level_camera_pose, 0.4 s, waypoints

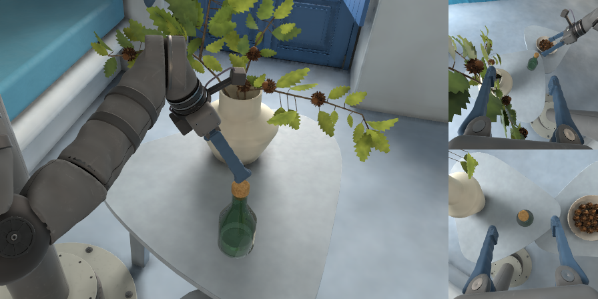R 23 539 631, 41 89 20, 45 0 -89, 124. L -101 342 957, 55 65 -52, -69 0 -72, 124. Camera 1318, 2 64 77, 100 -4 0
R506635408541589520545500411124 L475586489555565448431500428124

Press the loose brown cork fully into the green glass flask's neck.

R506633408540589521546500411124
